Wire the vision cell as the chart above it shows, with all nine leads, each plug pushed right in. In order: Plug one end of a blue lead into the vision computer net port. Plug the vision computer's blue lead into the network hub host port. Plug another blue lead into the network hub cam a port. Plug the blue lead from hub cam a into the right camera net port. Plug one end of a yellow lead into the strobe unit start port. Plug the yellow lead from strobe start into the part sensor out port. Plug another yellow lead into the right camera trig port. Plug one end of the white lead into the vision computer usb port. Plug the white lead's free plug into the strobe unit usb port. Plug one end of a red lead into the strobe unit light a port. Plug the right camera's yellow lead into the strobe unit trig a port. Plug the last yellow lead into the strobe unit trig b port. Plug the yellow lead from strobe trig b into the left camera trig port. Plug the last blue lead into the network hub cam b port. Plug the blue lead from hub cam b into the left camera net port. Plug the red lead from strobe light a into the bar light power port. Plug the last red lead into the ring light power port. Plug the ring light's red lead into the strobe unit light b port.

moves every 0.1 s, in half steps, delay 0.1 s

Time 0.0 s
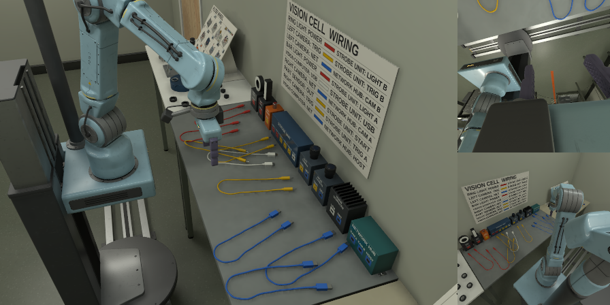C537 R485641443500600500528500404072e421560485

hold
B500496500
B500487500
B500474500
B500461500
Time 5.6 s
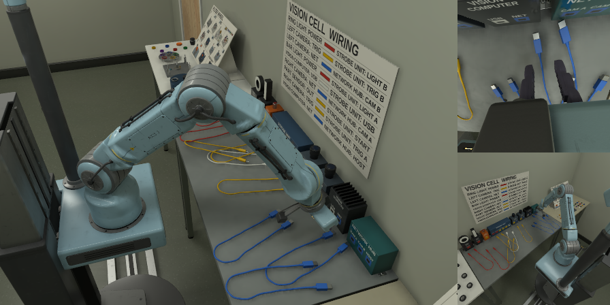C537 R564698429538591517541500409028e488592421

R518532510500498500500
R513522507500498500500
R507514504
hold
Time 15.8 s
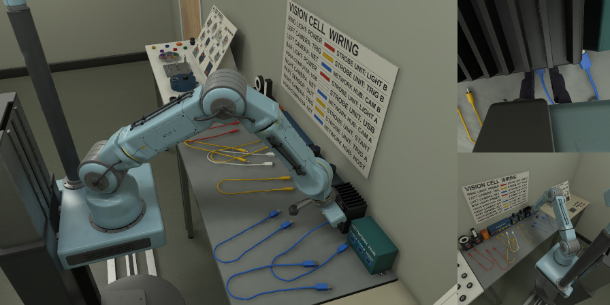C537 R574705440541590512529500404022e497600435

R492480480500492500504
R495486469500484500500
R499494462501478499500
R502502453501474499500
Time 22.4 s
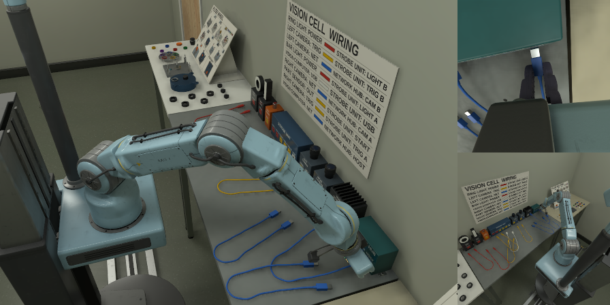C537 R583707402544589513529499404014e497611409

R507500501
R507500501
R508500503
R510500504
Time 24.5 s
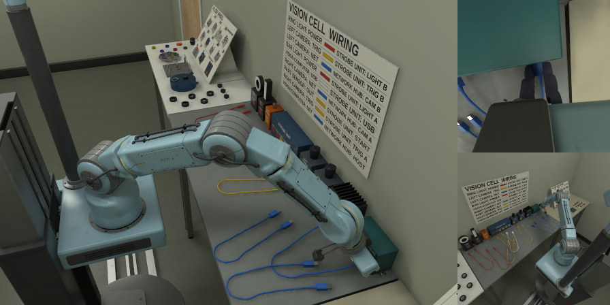C537 R586707403544589513529499404016e499613411

R500502503
hold
hold
hold
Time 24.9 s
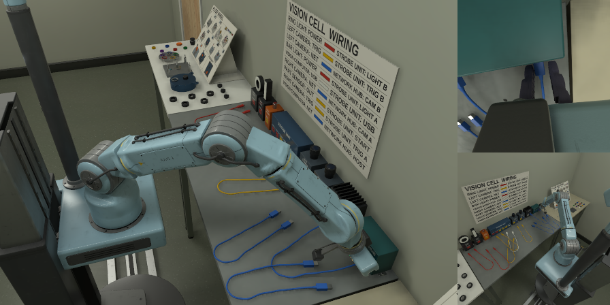C537 R586707403544589513529499404022e499613412

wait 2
R499496499
R497490497
R494484497
R490478499
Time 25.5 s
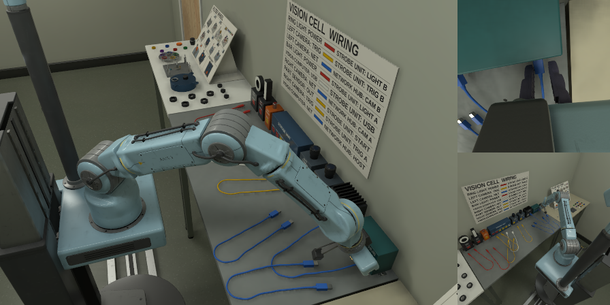C537 R585705403544589513528500404022e498612412

R482476507500498500500
R472480517499494501500
R462490529499492504500
R453500538497490506504
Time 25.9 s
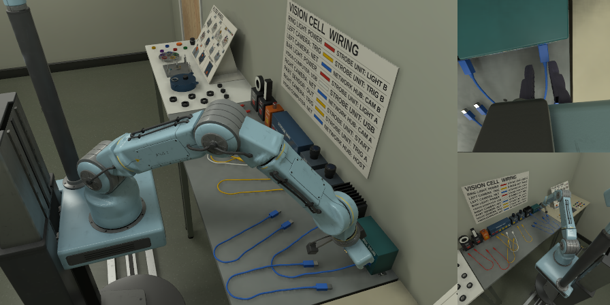C537 R579701406543589514532499405022e495605412

R447504546497486506500
R445502549499486507500
R442502549497486508497
R440502551496486507500
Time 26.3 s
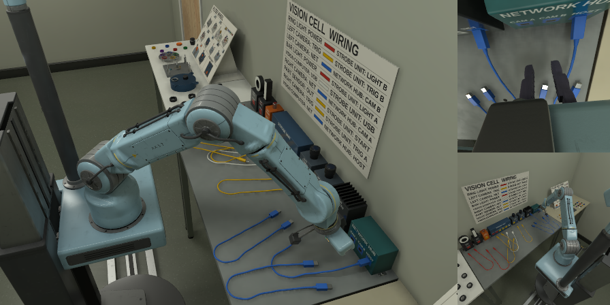C537 R569702415538591516540499408026e491600414

R440504548497486506500
R439504549499486507500
R440504548497486508500
R442500549496486507500
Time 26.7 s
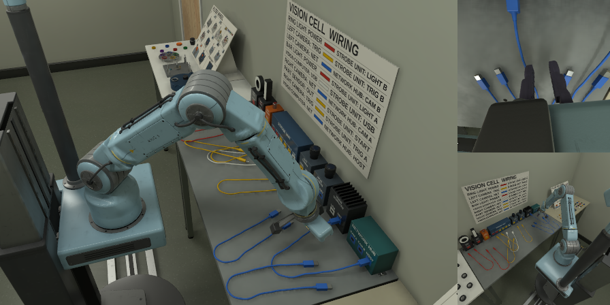C537 R556703426532593517550499413023e488593418

R447502544497486506500
R452504539499486507504
R459510535
R469514531
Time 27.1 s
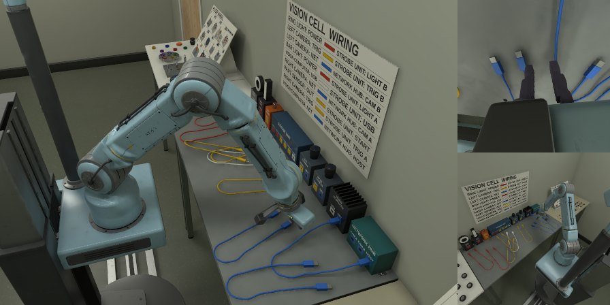C537 R544703436526595518558500419027e485588423

R476518524500500500497
R480516517
R486512511
R493508507
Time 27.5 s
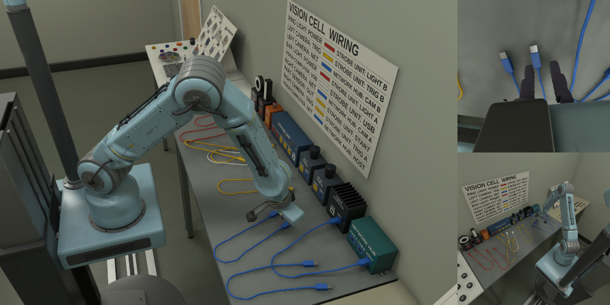C537 R539707441525595518558500419024e485588424

hold
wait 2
R500502500
R501504501
R501508501
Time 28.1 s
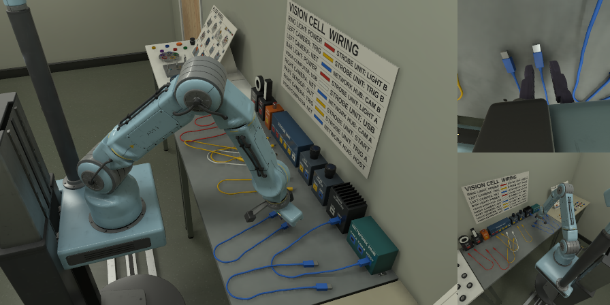C537 R539708441525595518558500419024e486589424

R501514501500498500500
R503518503
R503520503
R501518501
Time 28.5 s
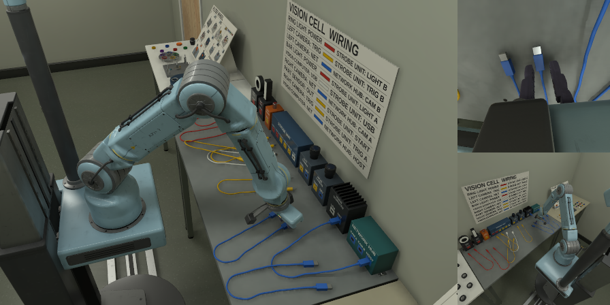C537 R539711442525595518559500419024e488591424

R500516500
R500512500
R500506500
R500502500
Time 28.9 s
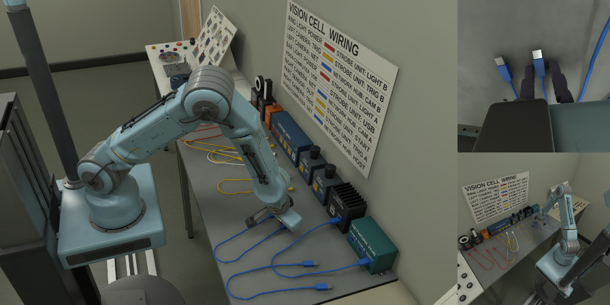C537 R539714442525595518559500419024e489593423

R500500500499500501476
hold
R501500501500500500500
hold
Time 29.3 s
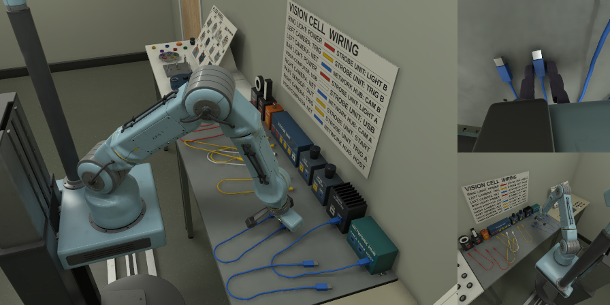C537 R539714442525595518559500419015e490593424

hold
hold
hold
hold
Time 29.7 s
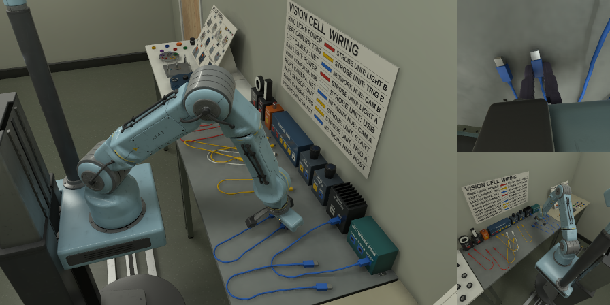C537 R539714442525595518559500419014e490593424

R500498500
R500494500
R501486499
R503478497
R510470493
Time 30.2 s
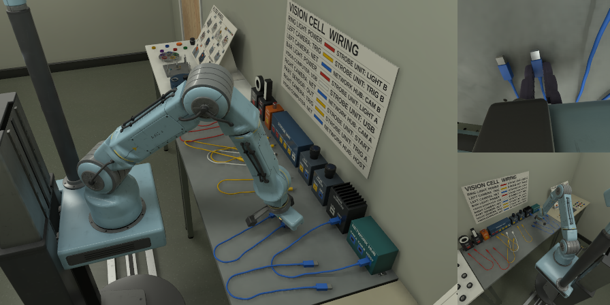C537 R540712442525595518559500419014e489592424

R517468489
R527474479500508500500
R537484472500514500500
R545494469500516500500
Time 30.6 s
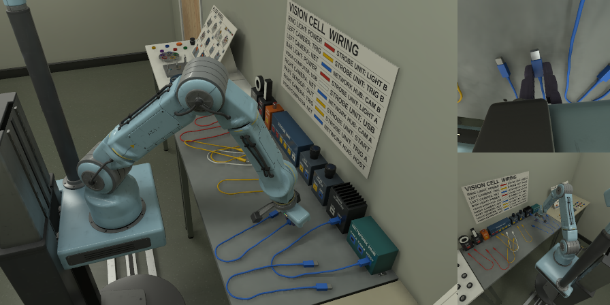C537 R544706438525595517555500417014e486589425

R550500465500518500500
R551502461500518500500
R553500459499518499500
R553502462499518499500e523524511
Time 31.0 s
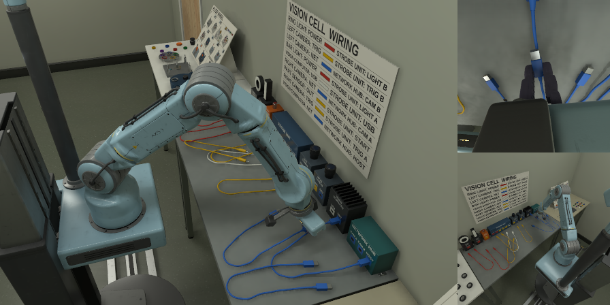C537 R556706429528595513543500410014e491594426

R553502462500518500500
R554504466500518500500
R548504472500516500500
R544504482500510500500
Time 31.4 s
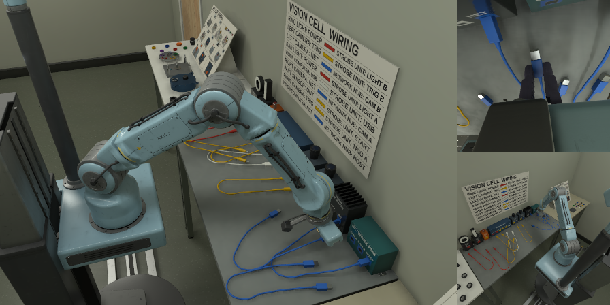C537 R568706422529595509530500405014e496600428

R540506486
R531506492
R524506496
R517502500
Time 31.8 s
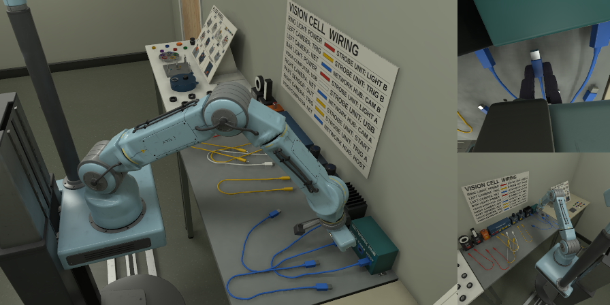C537 R574708420529595509529500404014e499605428

R510502501
hold
hold
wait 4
R500500503
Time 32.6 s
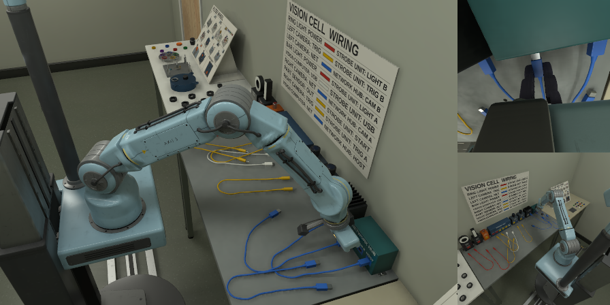C537 R576708420529595509529500404014e500606428

hold
R500500500
hold
hold
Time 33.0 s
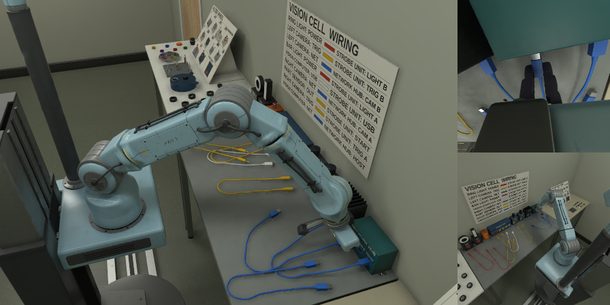C537 R576708420529595509529500404014e500606429

R503498500
R506498500
R507498501
R506500503
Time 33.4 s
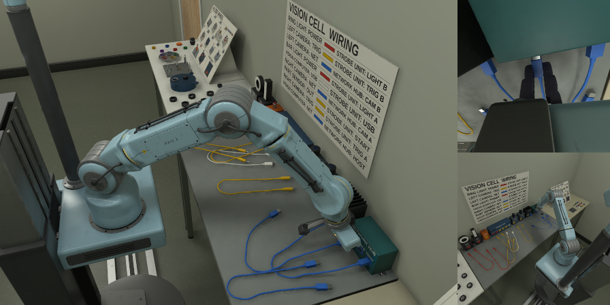C537 R577708420529595509529500404014e501607429

R506500503
R506500503
R507498501
R507498501
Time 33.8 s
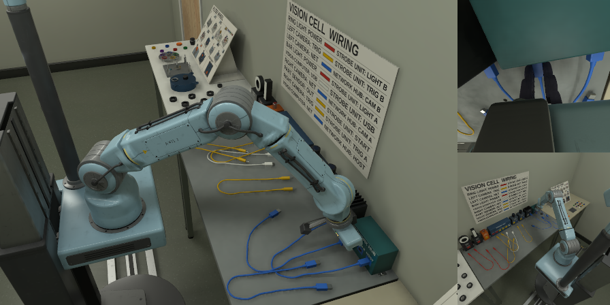C537 R578708420529595509529500404014e501608429

R507498501499500499500
R508498503
R511498503
R510498501
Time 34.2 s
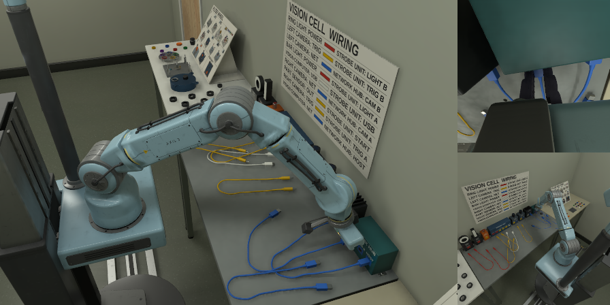C537 R579708421529595508529500404014e502609430

R511498503
R513498504
R514498506
R516498504
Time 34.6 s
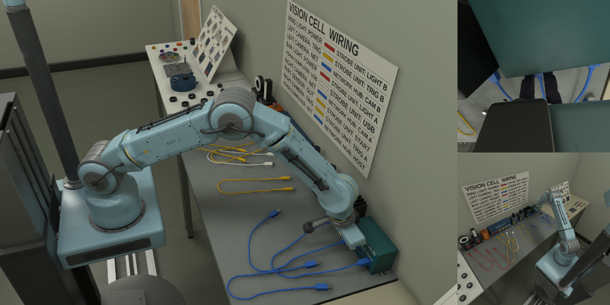C537 R580708421528596508529500404014e502609431

R513498504
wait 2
R508498503
R504498501
R501498499
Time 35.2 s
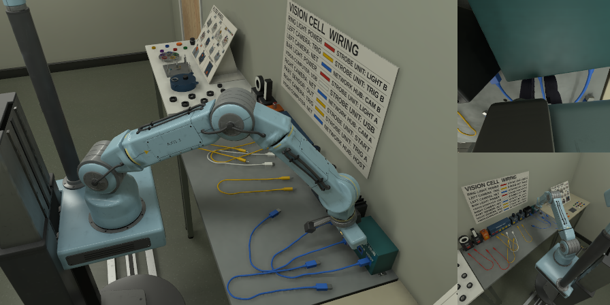C537 R581708421528596508529500404014e503610431

R499498499
hold
hold
R500498500500500500514
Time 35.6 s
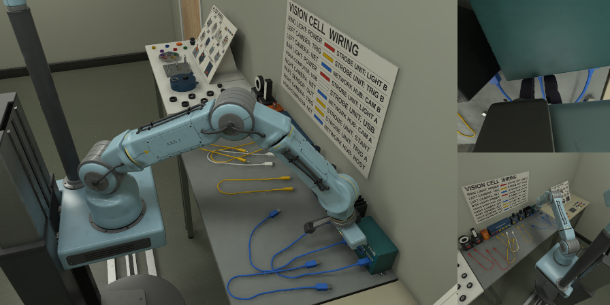C537 R581708421529595508529499404014e502609431

R500498500500500500507
R499498501
hold
hold
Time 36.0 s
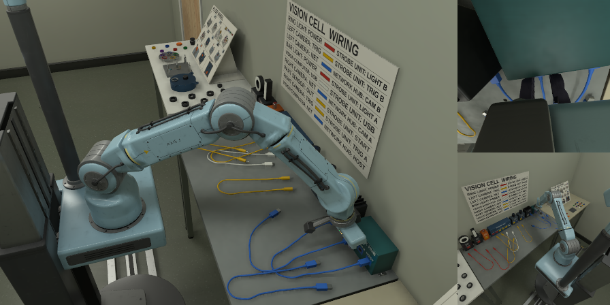C537 R581707421529595508529499404021e502609431

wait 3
R499496501
R497492500
R493484499
R490480499
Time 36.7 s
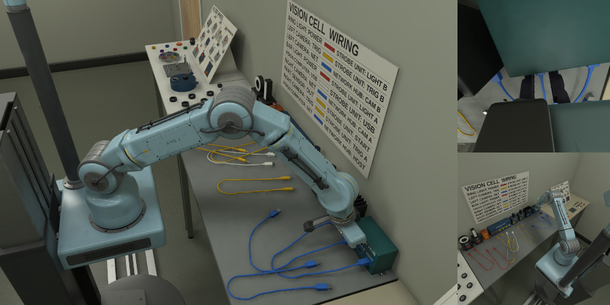C537 R580706421529595508529499404021e502608431

R482476504500498500500
R473480510500494500500
R459488521500490500500
R449498531500488500504
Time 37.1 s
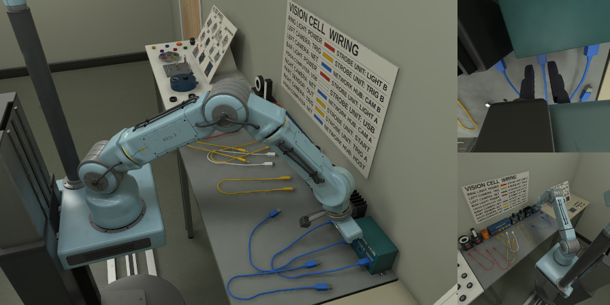C537 R575702423529595509532499405021e497601431

R443502539500484500500
R438504539500484500500
R436502541501484501500
R435502542501484501500
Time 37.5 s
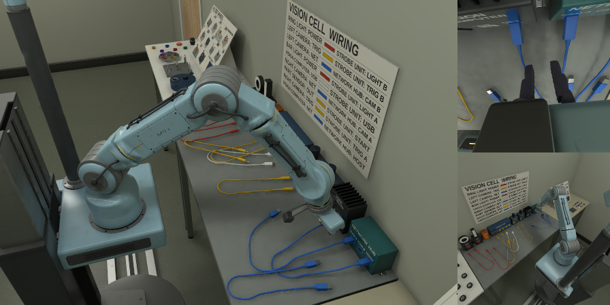C537 R564702430528595512541499409025e493595431

R436502541500484500500
R436502541500484500500
R438502539500484500503
R436504538500482500503
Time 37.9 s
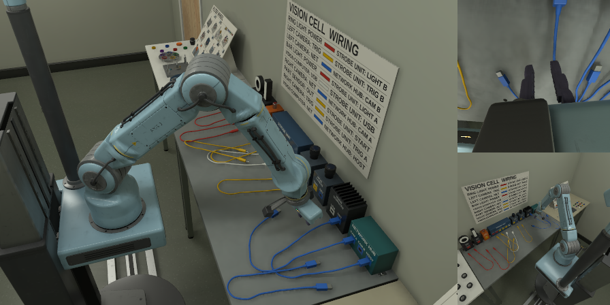C537 R550702439527595515551499414025e487589430

R442504535503484500500
R449506534503486500496
R457512528500490500500
R465516524
